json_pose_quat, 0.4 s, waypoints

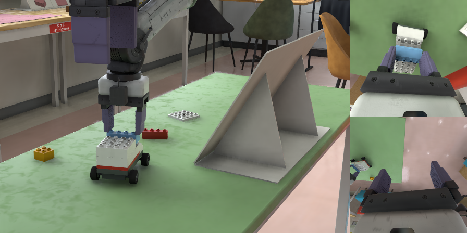R 401 -382 1045, 0 0 -100, 0 -100 0, 94. L 285 64 797, 0 0 -100, 100 0 0, 57. Base. Camera 602 -986 1151, -19 94 -29, 98 20 2
{"right": {"position": [0.401, -0.382, 1.045], "rotation": [0.001, 1.000, 0.000, 0.000], "gripper": 0.094}, "left": {"position": [0.285, 0.064, 0.797], "rotation": [0.001, -0.705, -0.709, 0.002], "gripper": 0.057}, "base": [0.000, 0.000, 0.000]}

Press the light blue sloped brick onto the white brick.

{"right": {"position": [0.401, -0.382, 1.044]}, "left": {"position": [0.285, 0.060, 0.791], "gripper": 0.051}}
